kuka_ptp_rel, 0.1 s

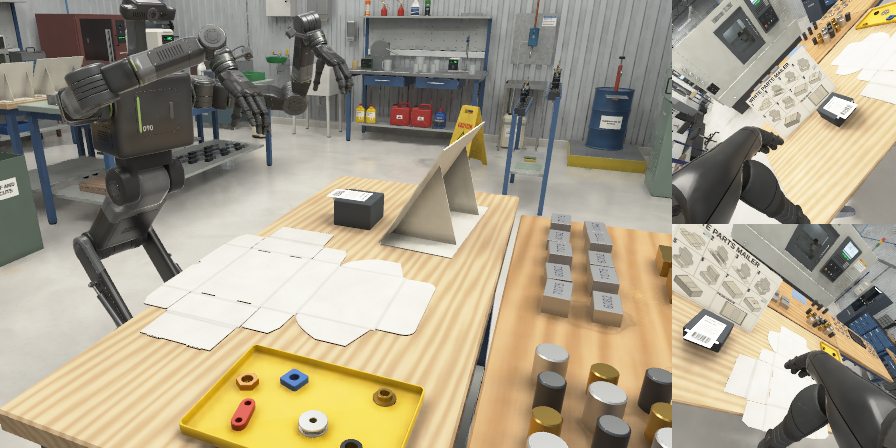R joints 108 23 -79 84 -110 90 -120, 566 -60 288, 0 0 -100, 100 0 0, 96, tips 15 -12 123, 21 106 124, 4 106 125, -13 107 122, -28 104 102. L joints 80 51 -23 97 62 -115 21, 478 379 334, 0 0 -100, -100 0 0, 96, tips 15 12 123, 21 -106 124, 4 -106 125, -13 -107 122, -28 -104 102. Torso joints 283. Base. Camera 1550 -986 538, -57 74 -36, 79 61 1

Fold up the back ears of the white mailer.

SET_base({forward 9.3, left -20.1, turn_left 0.73})
